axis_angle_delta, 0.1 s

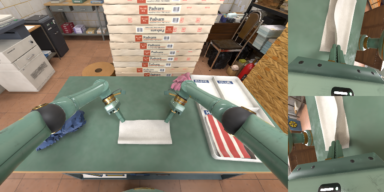R 463 -128 870, -48 50 -72, 83 1 -55, 2. L 463 120 874, -48 -50 -72, -83 0 56, 2. Base. Head 0 48. Camera 120 0 1455, 67 0 -74, 0 -100 0

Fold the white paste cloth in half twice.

right position: 0.0 0.0 0.0; rotation: -0.04 0.60 -0.80 0.1; gripper: 0.0
left position: 0.0 0.0 0.0; rotation: -0.87 0.48 0.07 0.1; gripper: 0.0
base: 0.0 0.0 0.0
head: -0.1 0.0
